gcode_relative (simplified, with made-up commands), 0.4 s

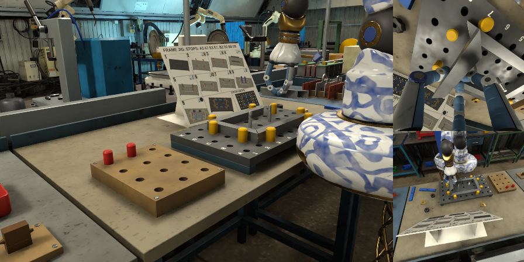R 186 -325 127, 9 -8 -99, 71 70 1, 16, tips 0 -27 147, 6 8 143, -9 8 143. Base. Camera 432 638 298, 2 -96 -29, -100 -1 -2

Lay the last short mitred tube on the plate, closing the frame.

G91 G1 X-10.7 Y-7.8 Z-19.9 A0.0 B0.0 C0.0 S1.2
